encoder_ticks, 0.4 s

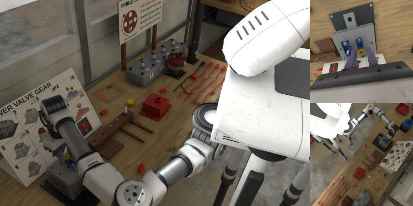R joints -70 97 78 104 80 101 160, 698 148 170, -1 0 -100, 27 96 0, 30. Torso joints 644. Base. Camera 256 667 957, 20 -74 -64, -95 -30 5
1246,3147,2930,3237,2961,3192,3869,30,644,0,0,2048

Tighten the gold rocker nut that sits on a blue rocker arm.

1240,3174,2952,3235,2943,3162,3414,30,644,0,0,2048
